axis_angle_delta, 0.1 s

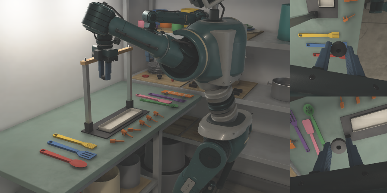R 429 -190 295, -1 -1 -100, 2 100 -1, 29. L 401 210 303, 5 -1 -100, -98 20 -5, 29. Base. Camera -462 1265 694, 50 -80 -33, -84 -54 0

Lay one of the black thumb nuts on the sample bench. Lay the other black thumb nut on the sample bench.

right position: -2.0 -0.8 -5.2; rotation: 0.00 0.00 -1.00 7.5; gripper: 0.0
left position: -1.9 0.9 -5.2; rotation: 0.05 0.10 -0.99 10.1; gripper: 0.0
base: 0.0 0.0 0.0
